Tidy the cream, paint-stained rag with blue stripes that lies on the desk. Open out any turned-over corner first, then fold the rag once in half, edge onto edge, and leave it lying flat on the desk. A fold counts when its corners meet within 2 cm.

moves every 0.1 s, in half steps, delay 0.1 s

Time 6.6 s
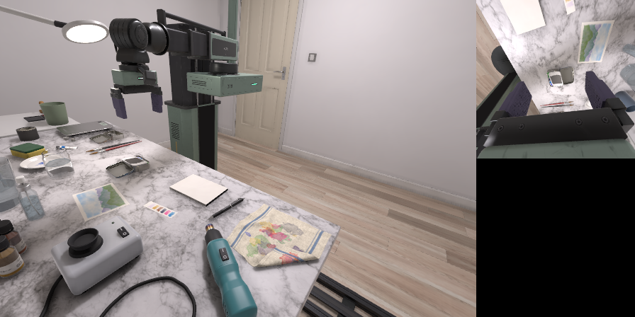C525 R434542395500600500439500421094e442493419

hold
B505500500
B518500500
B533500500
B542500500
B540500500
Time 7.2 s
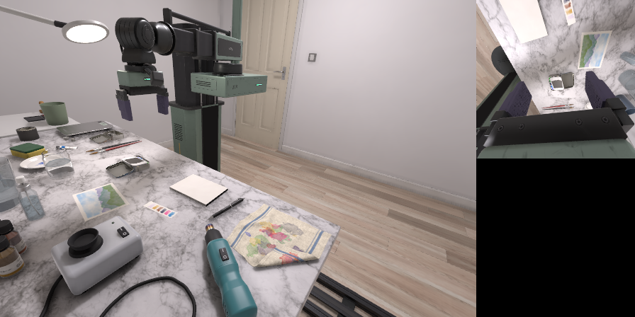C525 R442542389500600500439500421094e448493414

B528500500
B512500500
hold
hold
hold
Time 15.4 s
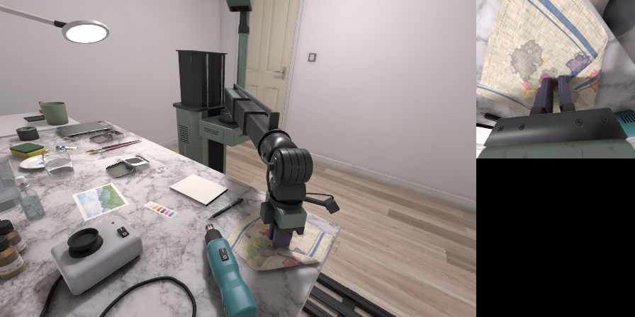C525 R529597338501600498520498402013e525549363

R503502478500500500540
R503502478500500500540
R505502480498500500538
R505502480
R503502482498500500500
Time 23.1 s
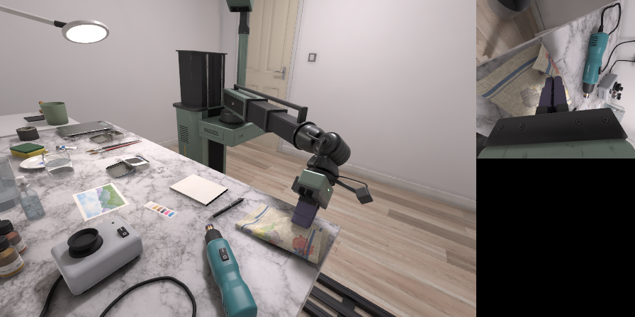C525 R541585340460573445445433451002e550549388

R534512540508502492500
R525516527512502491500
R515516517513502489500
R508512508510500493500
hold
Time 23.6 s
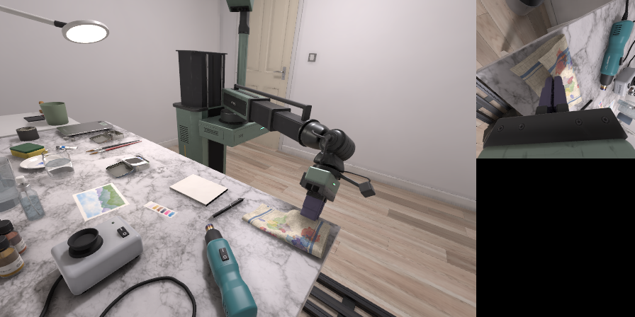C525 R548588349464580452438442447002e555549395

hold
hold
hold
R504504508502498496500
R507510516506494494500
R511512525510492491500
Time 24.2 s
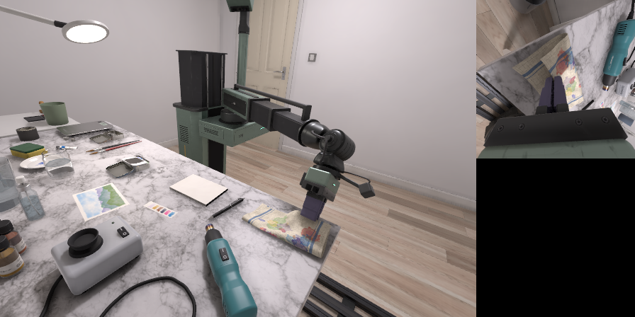C525 R548589350466582454438443446002e555549395

R513514529515492489500
R511512525510494491500
R507508514506496494520
R504504506504496498500
hold
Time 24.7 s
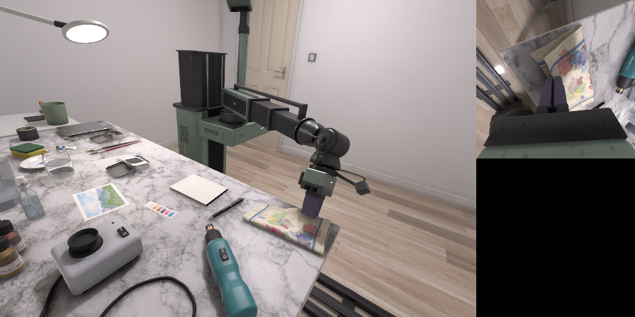C525 R551592355474588459438453438002e553549398

hold
hold
hold
R500500502
R504494506494500504500
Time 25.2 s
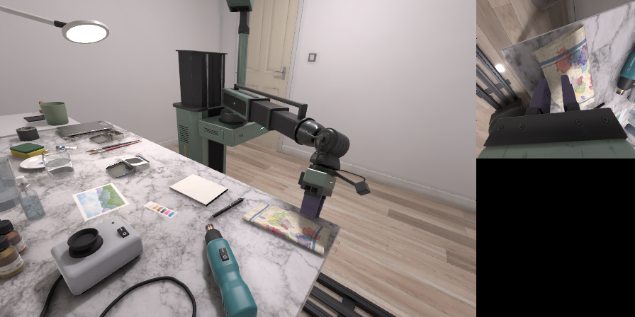C525 R551592356475588460439454436022e553549398

R507486512486500509506
R509478516479500513500
R511474517477500513512
R509476512481500511500
R507482510486500509500
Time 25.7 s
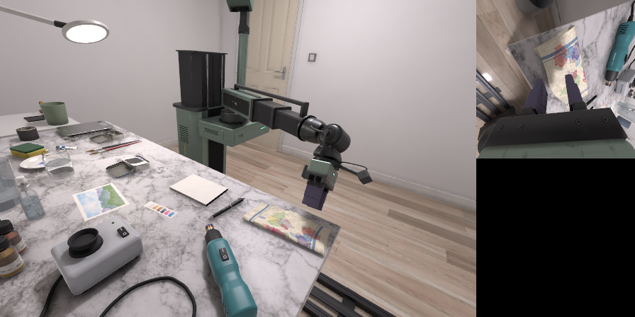C525 R553587360468578447444439444034e557549407

R504490506492500506500
hold
hold
R500498500
R500490500e500490500
R500474500e502474500
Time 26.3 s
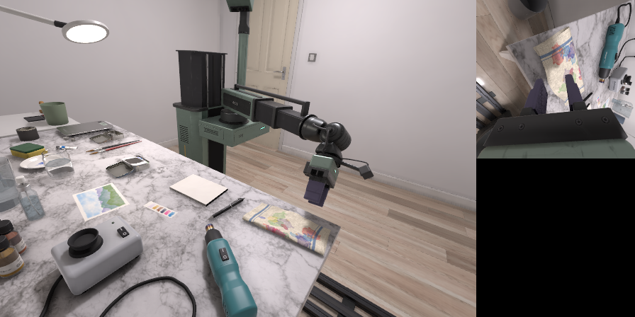C525 R554585361465574443446434448034e559549410

R500458500e502462500
R500448500e502456502
R500444500e504456504
R500446500e502458502
R500452500e500458498
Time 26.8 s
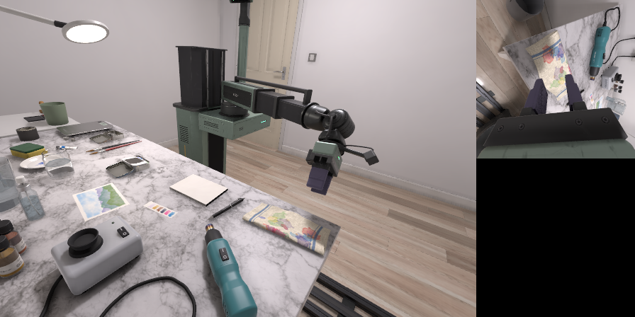C525 R554576361465574442446434448034e559539411

R500466500e498462496
hold
hold
hold
hold
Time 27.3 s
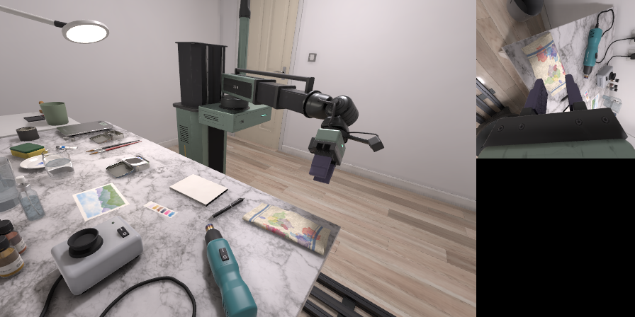C525 R554568361465574443446434448034e559531410

hold
hold
hold
hold
hold
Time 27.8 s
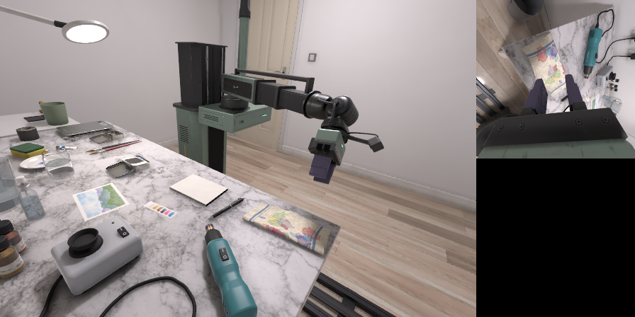C525 R554568361465574443446434448034e559531410

hold
hold
hold
hold
hold
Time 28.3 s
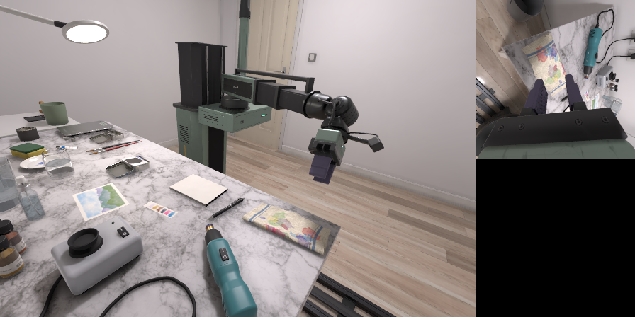C525 R554568361465574443446434448034e559531410

done
